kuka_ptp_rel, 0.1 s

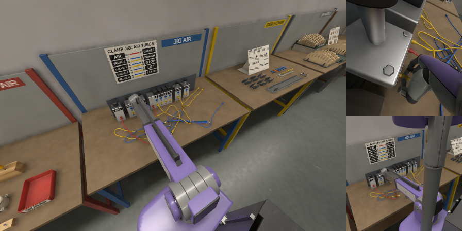R joints 11 81 230 -23 -72 109, 786 -203 33, 33 19 -92, -30 -91 -29, 0, tips 18 36 104, 20 58 104, 7 33 70, -8 29 64, -17 31 57. Torso joints 708. Base. Camera 17 118 838, 51 -45 -73, -66 -75 0

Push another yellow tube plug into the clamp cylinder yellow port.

PTP_REL {A1 -0.01, A2 0.05, A3 1.6, A4 0.01, A5 -0.05, A6 -0.02}
